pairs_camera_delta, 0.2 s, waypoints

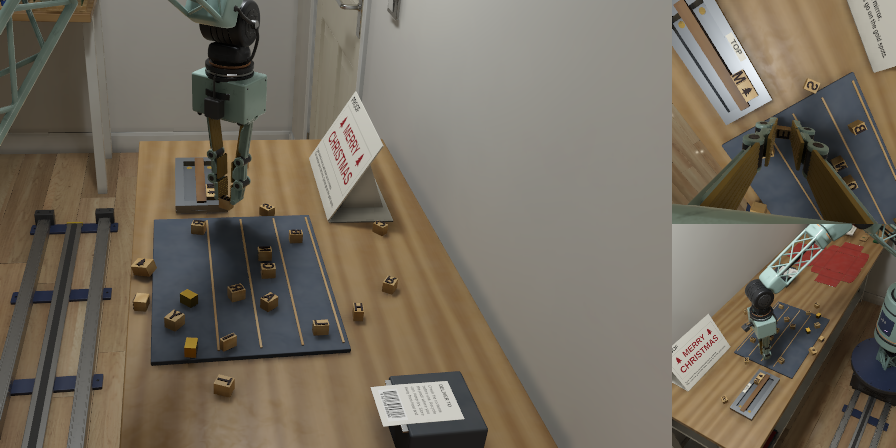R -214 -70 1544, -7 87 48, 89 27 -36, 24. Base. Camera 820, 7 -86 -51

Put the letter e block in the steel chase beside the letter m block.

position x=-24 y=-33 z=+56 rotation rx=+2.4 ry=-14.7 rz=-8.3 grip=-10 | base forward=+0 left=+0 turn_left=+0.0
